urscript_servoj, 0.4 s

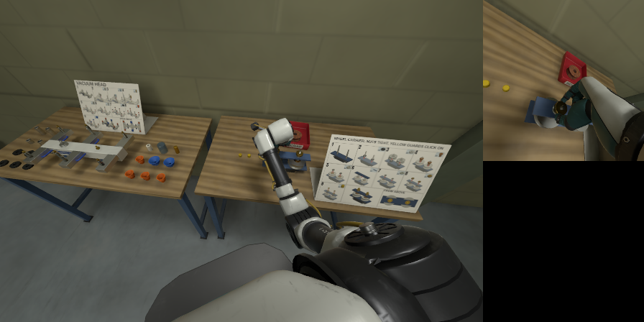R joints 19 15 98 -11 -90 42, 501 -385 133, 0 0 -100, 69 -72 0, 15, tips 14 26 125, 15 66 126, 6 45 63, -10 43 56, -22 41 50. Torso joints 443. Base. Head -22 50. Camera 63 -33 692, 59 -24 -77, -37 -93 0
servoj([0.3354, 0.2533, 1.7094, -0.1999, -1.5707, 0.7342])
rq_move(216)
set_thumb([0.014, 0.026, 0.125])
set_index([0.015, 0.066, 0.126])
set_middle([0.006, 0.045, 0.063])
set_ring([-0.010, 0.043, 0.056])
set_little([-0.022, 0.041, 0.050])
set_torso([0.443])
set_base([0.000, 0.000, 0.0000])
set_head([-0.3841, 0.8719])

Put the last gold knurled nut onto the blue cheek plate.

servoj([0.3417, 0.2435, 1.6974, -0.2236, -1.5755, 0.7454])
rq_move(206)
set_thumb([0.014, 0.022, 0.125])
set_index([0.015, 0.069, 0.126])
set_ring([-0.010, 0.042, 0.056])
set_little([-0.021, 0.041, 0.051])
set_base([0.000, 0.000, 0.0001])
